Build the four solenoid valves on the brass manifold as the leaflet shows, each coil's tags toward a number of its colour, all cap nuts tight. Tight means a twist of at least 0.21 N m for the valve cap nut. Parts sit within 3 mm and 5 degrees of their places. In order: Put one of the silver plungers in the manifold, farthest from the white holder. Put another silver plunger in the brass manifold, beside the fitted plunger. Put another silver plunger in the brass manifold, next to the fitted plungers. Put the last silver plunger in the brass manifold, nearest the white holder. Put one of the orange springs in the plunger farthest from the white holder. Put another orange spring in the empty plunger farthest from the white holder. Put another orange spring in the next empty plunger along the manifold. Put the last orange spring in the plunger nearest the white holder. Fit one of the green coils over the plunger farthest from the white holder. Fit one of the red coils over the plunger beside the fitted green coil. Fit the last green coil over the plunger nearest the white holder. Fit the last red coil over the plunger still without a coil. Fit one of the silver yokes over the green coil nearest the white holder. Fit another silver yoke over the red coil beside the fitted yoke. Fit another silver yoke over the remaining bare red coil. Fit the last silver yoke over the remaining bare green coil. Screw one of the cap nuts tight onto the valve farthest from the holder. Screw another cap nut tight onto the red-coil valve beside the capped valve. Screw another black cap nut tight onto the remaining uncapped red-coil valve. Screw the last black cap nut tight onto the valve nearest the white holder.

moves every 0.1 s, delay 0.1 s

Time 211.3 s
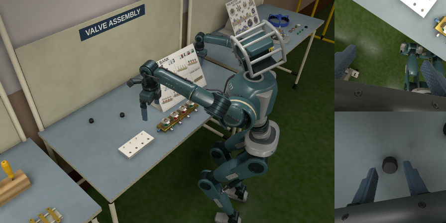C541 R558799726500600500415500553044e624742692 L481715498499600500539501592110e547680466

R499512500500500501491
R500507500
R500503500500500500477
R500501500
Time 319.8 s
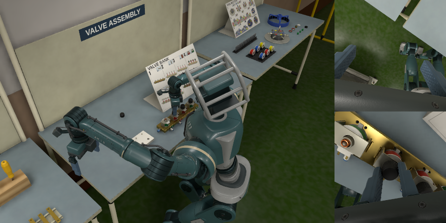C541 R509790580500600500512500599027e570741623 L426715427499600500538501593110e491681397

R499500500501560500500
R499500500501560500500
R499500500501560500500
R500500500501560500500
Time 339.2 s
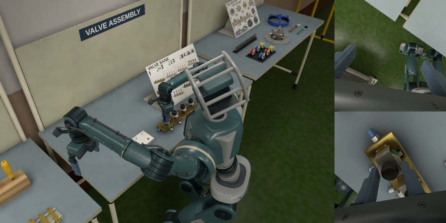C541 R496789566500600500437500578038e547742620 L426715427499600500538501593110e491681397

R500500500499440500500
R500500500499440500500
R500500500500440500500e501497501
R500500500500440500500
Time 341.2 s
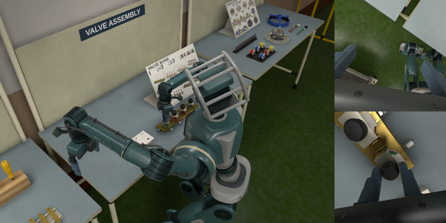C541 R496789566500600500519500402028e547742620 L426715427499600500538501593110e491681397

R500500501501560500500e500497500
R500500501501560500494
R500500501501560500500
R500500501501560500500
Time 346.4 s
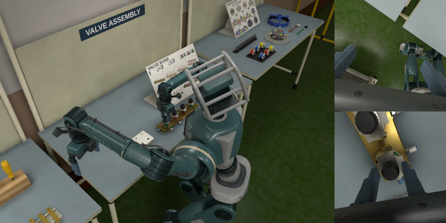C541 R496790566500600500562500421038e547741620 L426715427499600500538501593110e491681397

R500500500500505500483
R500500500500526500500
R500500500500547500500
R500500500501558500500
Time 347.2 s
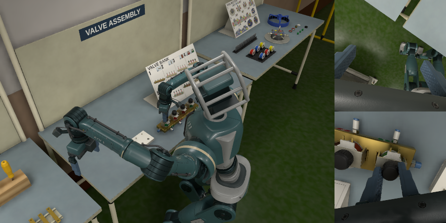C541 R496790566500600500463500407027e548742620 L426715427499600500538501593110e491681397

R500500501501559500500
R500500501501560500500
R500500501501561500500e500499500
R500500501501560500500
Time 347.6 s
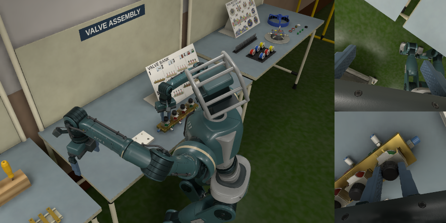C541 R496790566500600500402500482027e548742620 L426715427499600500538501593110e491681397

R500500501501560499500
R500500501501560499500e498497500
R500500501501560500500
R500500501500560500500
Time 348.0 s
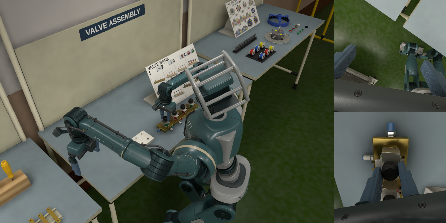C541 R496790566500600500425500566027e547742620 L426715427499600500538501593110e491681397

R500500501500559500500
R500500501501560500500
R500500501501560500500
R500500501501559500500
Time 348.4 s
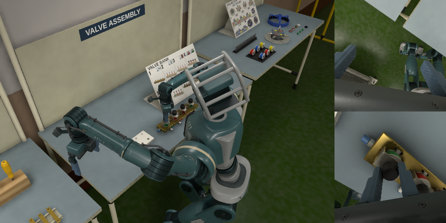C541 R496790566500600500493500600027e548742620 L426715427499600500538501593110e491681397

R500500501501560500500e500499500
R500500501501561500500
R500501501501561500500
R500501501501560500500e498499499
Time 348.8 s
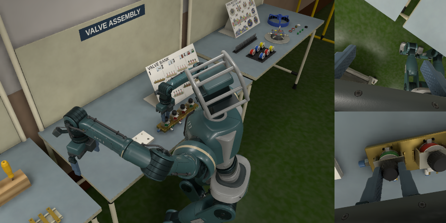C541 R496790566500600500581500559027e548743620 L426715427499600500538501593110e491681397

R500501501501559500500
R500501501500560500500
R500501501500552500511
R500501501500510500500
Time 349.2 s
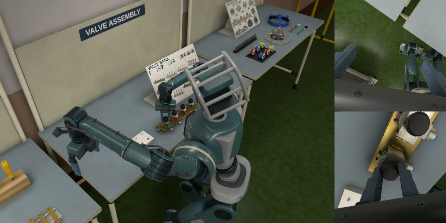C541 R496790566500600500597500475027e548743620 L426715427499600500538501593110e491681397

R500500500500465500500e500497500
R500500499500444500500
R500500499500440500500
R500500500500440500500
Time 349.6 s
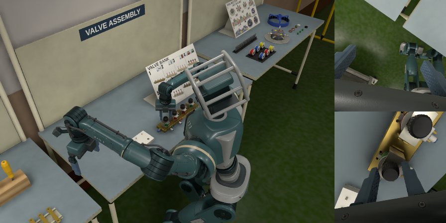C541 R496790566500600500597500523038e548743620 L426715427499600500538501593110e491681397

R500500500500440500500
R500500500500441500500e498497499
R500500500500440500500
R500500500500440499500
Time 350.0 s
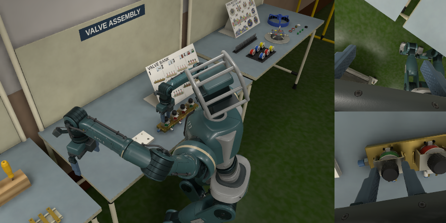C541 R496790566500600500553500585038e547742620 L426715427499600500538501593110e491681397

R500500500500440499500
R500500500499440500500
R500500501499440500500e501497500
R500500500500440500500
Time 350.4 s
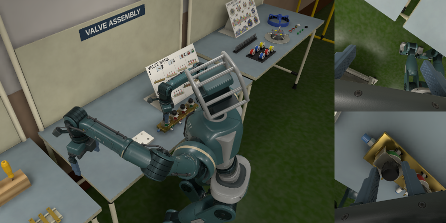C541 R496790566500600500466500594038e547743620 L426715427499600500538501593110e491681397

R500500500500441500500
R500500500499440500500
R500500500499440500500e501499500
R500500500500440500500
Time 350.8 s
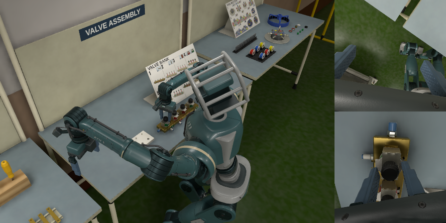C541 R496790566500600500402500521038e548742620 L426715427499600500538501593110e491681397

R500500500500440500500
R500500500500441500500
R500500500499441500500e501498501
R500500500499440500500
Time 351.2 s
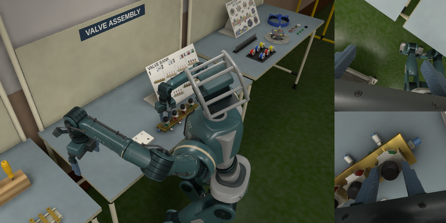C541 R496790566500600500416500446038e547742620 L426715427499600500538501593110e491680396

R500500500500440500500
R500500500500440500500
R500500500499440500500e500497500
R500500500499440500500
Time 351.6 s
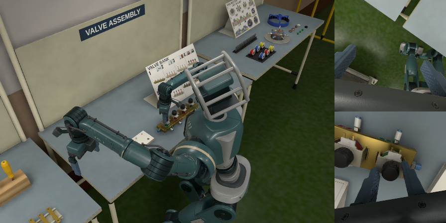C541 R496790566500600500490501401038e547742620 L426715427499600500538501593110e491681397

R500500500499445500500
R500500500500465500500
R500500500500487500500
hold
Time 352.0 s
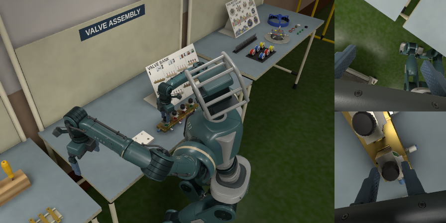C541 R496790566500600500561500421038e547742620 L426715427499600500538501593110e491681397

hold
R500500500500525500483
R500500500500550500500
R500500500501560500500e501499501
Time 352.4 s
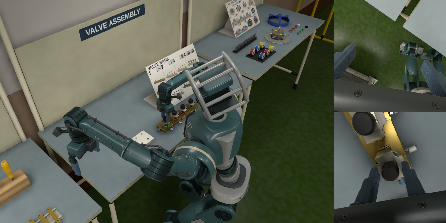C541 R496790566500600500540500408030e547742620 L426715427499600500538501593110e491681397

R500500501501560500500
R500500501501560500500
R500500501501560500500
R500500501501560500500e500498500
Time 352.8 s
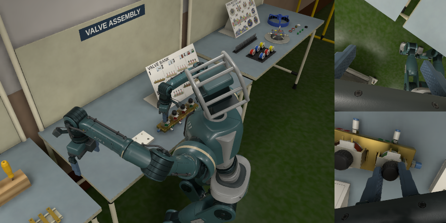C541 R496790566500600500453500412027e548742620 L426715427499600500538501593110e491681397

R500500501501560500500
R500500501501560500500
R500500501501560500500
R500500501501560499500
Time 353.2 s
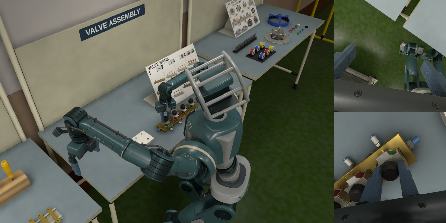C541 R496790566500600499404499471027e548742620 L426715427499600500538501593110e491681397

R500500501501560499500e499499500
R500500501501559499500
R500500501501559499500
R500500501501560499500
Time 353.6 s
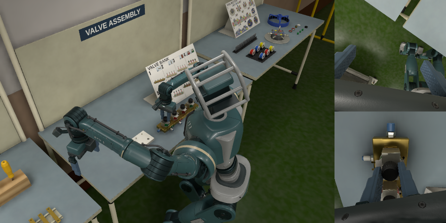C541 R496790566499600500424500565027e548743620 L426715427499600500538501593110e491681397

R500500501501560500500e499498500
R500500501501560500500
R500500501501560500500
R500500501501560500500
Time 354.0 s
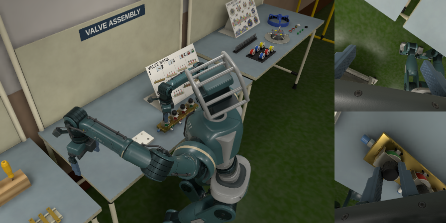C541 R496790566500600500504500600027e548743620 L426715427499600500538501593110e491681397

R500500501501560500500e501498501
R500500501501560500500
R500500501501560500500
R500500501501560500500
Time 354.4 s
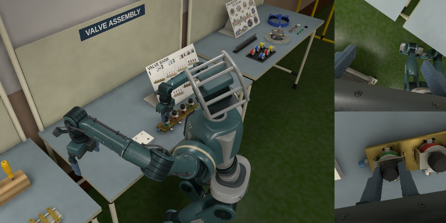C541 R496790566500600500581500559027e548743620 L426715427499600500538501593110e491681397

R500500500501560500500
R500500500501560499500e499497501
R500500500500552499511
R500500500500510500500
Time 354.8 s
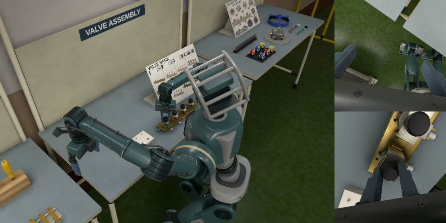C541 R496790566500600500597500475028e548742620 L426715427499600500538501593110e491681397

R500500500500465500500
R500500500500444500500
R500500500500440500500
R500501500500440500500
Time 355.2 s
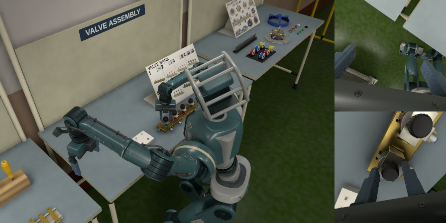C541 R496790566500600500597500523038e548743620 L426715427499600500538501593110e491681397

R500501500500440500500e501497501
R500500500500440500500
R500499500500441499500
R500500500499440499500
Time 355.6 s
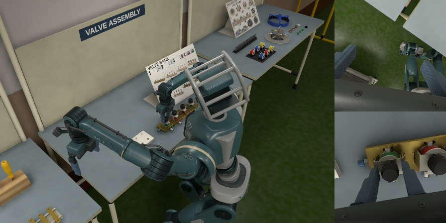C541 R496790566499600500553500585038e548742620 L426715427499600500538501593110e491681397

R500500500499440500500
R500500500500440500500e500498501
R500500500500440500500
R499500500500440500500
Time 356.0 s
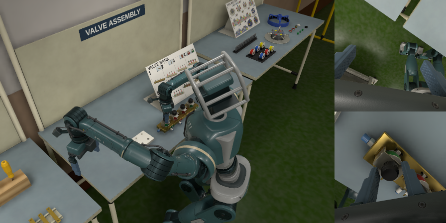C541 R496790566500600500456500590038e547742620 L426715427499600500538501593110e491682397

R500500500499441500500
R500500500499440500500e502497501
R500500500500440500500
R500500500500440500500
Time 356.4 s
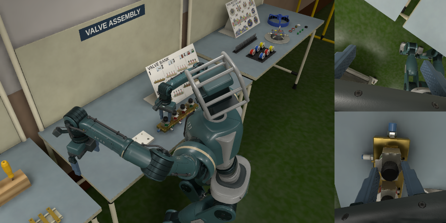C541 R496790566500600500402500521038e547742620 L426715427499600500538501593110e491681397

R500501500500440500500
R500500500500440500500
R500499500499440500500e500496500
R500500500499440500500
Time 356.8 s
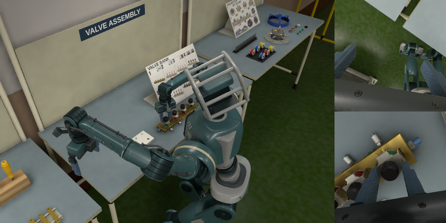C541 R496790566500600500423500437038e547742620 L426715427499600500538501593110e491681397

R500500501499440501500
R500500500500440500500
R500500500500440500500
R500500500500441500500
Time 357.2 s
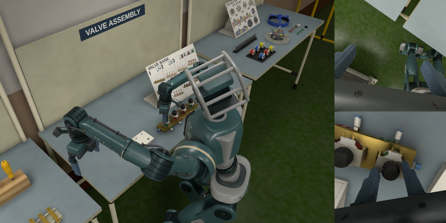C541 R496790566500600500502500400038e547742620 L426715427499600500538501593110e491681397

R500500500499449500478e500496500
R500500500500490500500
R500500500500535500500
R500500500500556500500
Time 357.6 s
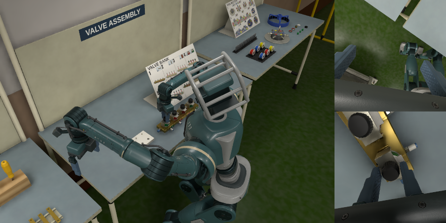C541 R496790566500600500547500412029e547741620 L426715427499600500538501593110e491682397

R500500500500560500500
R500500501501560500500
R500500501501560500500
R500500501501560500500e500498500
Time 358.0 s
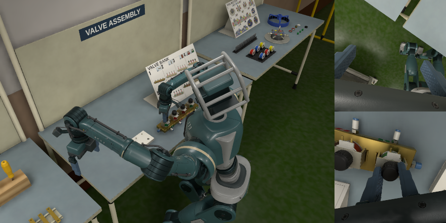C541 R496790566500600500453500412027e548742620 L426715427499600500538501593110e491681397

R500499501501559500500
R500499501501560500500
R500499501501561500500
R500499501501560499500
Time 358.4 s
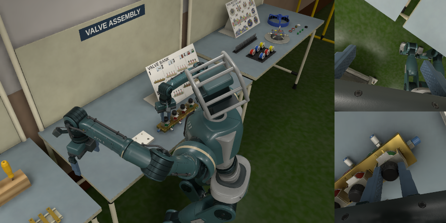C541 R496790566500600499402499482027e548742620 L425715427499600500538501593110e491681397

R500499501501560499500e499499500
R500499501501560499500
R500499501501559499500
R500499501501560499500e499499500
